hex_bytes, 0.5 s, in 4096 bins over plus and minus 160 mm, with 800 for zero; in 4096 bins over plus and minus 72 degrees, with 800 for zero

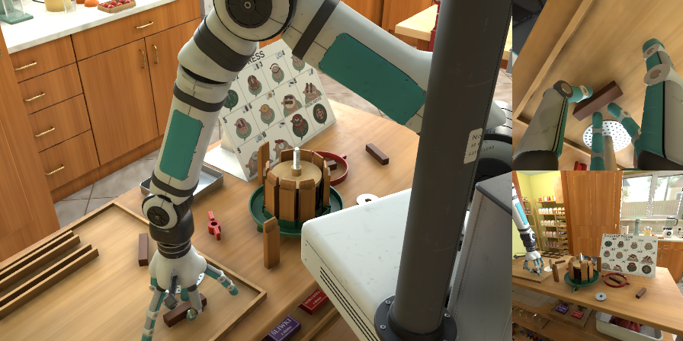R -166 816 743, 0 100 0, -60 0 80, 36, tips 0 -27 147, 97 -32 141, 15 20 147, -16 21 146, -97 -31 141. Base. Camera 847, -2 56 83, 100 3 0

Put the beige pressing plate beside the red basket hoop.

6388793797FD803778BDB8008008008847D97A280D80B8007FF80F80C7857D27A0800800800
